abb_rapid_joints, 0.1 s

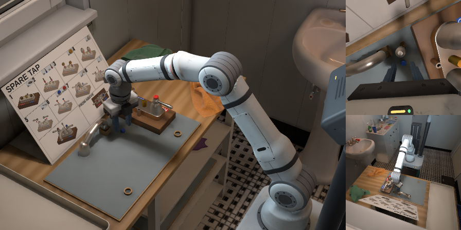R joints -2 35 82 0 62 20, 668 18 49, 0 0 -100, -31 -95 0, 38. Torso joints 296. Base. Camera -123 968 1215, 39 -63 -67, -84 -54 1
MoveAbsJ [-1.6,35.2,82.3,0.2,62.3,19.9], vmax, fine, tool0;
g_MoveTo 37.9;
Set_torso [295.5];
Set_base [0.0,0.0,0.0];

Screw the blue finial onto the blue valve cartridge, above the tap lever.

MoveAbsJ [-1.7,36.3,83.5,0.2,60.0,19.8], vmax, fine, tool0;
